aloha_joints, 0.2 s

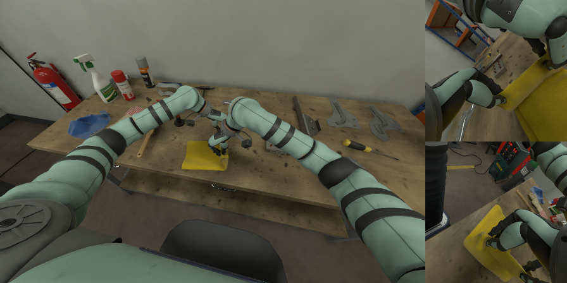R joints 63 19 -51 92 104 -101 5, 401 59 252, 3 -18 -98, -16 97 -18, 3, tips 12 26 105, 18 42 105, 1 42 105. L joints 54 40 -43 86 112 -72 -21, 514 65 256, 3 -19 -98, -17 97 -19, 3, tips 14 -29 105, 18 -44 106, 6 -44 107. Torso joints 325. Base. Head 12 48. Camera 97 17 702, 61 14 -78, 21 -98 -1
[0.948, 0.692, -0.750, 1.493, 1.958, -1.253, -0.372, 0.03, 0.014, -0.029, 0.105, 0.018, -0.044, 0.106, 0.006, -0.044, 0.107, 1.103, 0.324, -0.892, 1.605, 1.818, -1.757, 0.096, 0.03, 0.012, 0.026, 0.105, 0.018, 0.042, 0.105, 0.001, 0.042, 0.105, 0.325, 0.000, 0.000, 0.000, 0.211, 0.839]

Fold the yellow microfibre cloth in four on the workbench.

[0.893, 0.731, -0.707, 1.512, 2.010, -1.255, -0.443, 0.00, 0.016, -0.060, 0.091, 0.015, -0.024, 0.096, 0.004, -0.032, 0.100, 1.149, 0.264, -0.928, 1.552, 1.801, -1.762, 0.133, 0.00, 0.016, 0.057, 0.091, 0.016, 0.023, 0.096, 0.004, 0.034, 0.100, 0.325, 0.000, 0.000, 0.000, 0.213, 0.838]
